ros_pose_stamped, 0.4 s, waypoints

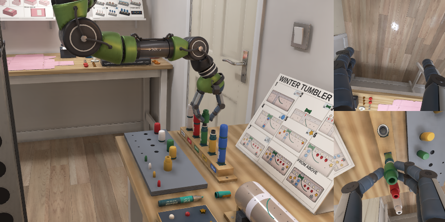R 542 -212 120, -7 2 -100, -98 16 7, 16, tips 0 -17 144, 12 17 146, -12 16 146. L 253 741 238, 0 0 -100, -100 0 0, 126, tips 0 75 145, 12 -74 147, -12 -74 147. Base. Camera 22 -1178 519, 34 88 -33, 93 -36 2
right_pose: {position: {x: 0.5417, y: -0.2123, z: 0.1203}, orientation: {x: 0.648, y: -0.761, z: -0.028, w: 0.020}}
right_gripper: {position: 0.0160}
right_thumb: {thumb_x: 0.0000, thumb_y: -0.0167, thumb_z: 0.1442}
right_index: {index_x: 0.0115, index_y: 0.0168, index_z: 0.1459}
right_middle: {middle_x: -0.0115, middle_y: 0.0159, middle_z: 0.1459}
left_pose: {position: {x: 0.2533, y: 0.7410, z: 0.2380}, orientation: {x: 0.707, y: -0.707, z: 0.000, w: 0.002}}
left_gripper: {position: 0.1261}
left_thumb: {thumb_x: 0.0000, thumb_y: 0.0752, thumb_z: 0.1454}
left_index: {index_x: 0.0115, index_y: -0.0741, index_z: 0.1465}
left_middle: {middle_x: -0.0115, middle_y: -0.0741, middle_z: 0.1465}
base: {forward: 0.0000, left: 0.0000, turn_left: 0.000}

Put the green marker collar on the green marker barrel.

right_pose: {position: {x: 0.5400, y: -0.2125, z: 0.1099}, orientation: {x: 0.648, y: -0.761, z: -0.025, w: 0.017}}
right_gripper: {position: 0.0012}
right_thumb: {thumb_x: 0.0000, thumb_y: -0.0077, thumb_z: 0.1408}
right_index: {index_x: 0.0115, index_y: 0.0084, index_z: 0.1428}
right_middle: {middle_x: -0.0115, middle_y: 0.0079, middle_z: 0.1430}
left_pose: {position: {x: 0.2532, y: 0.7410, z: 0.2382}, orientation: {x: 0.707, y: -0.707, z: -0.001, w: 0.001}}
base: {forward: 0.0000, left: 0.0001, turn_left: 0.000}
